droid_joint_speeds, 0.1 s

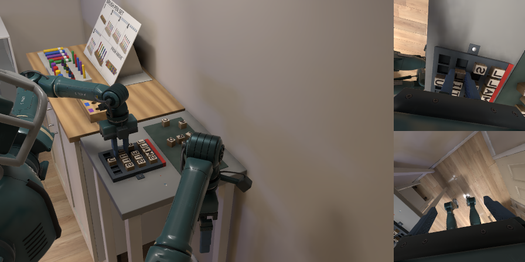R joints 101 18 -72 80 -83 113 -115, 478 -65 169, 0 0 -100, 0 -100 0, 110. L joints 72 99 -65 128 -83 94 -40, 292 408 32, 0 0 -100, 93 36 0, 23. Torso joints 299. Base. Camera 359 -667 837, 14 82 -56, 99 -14 3

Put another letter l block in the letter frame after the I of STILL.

[0.00, -0.01, 0.00, -0.02, 0.00, 0.00, -0.01, 0.00, -0.02, -0.04, -0.02, -0.01, -0.03, -0.02, 0.02, 0.87, 0.000, 0.000, 0.000, 0.00]
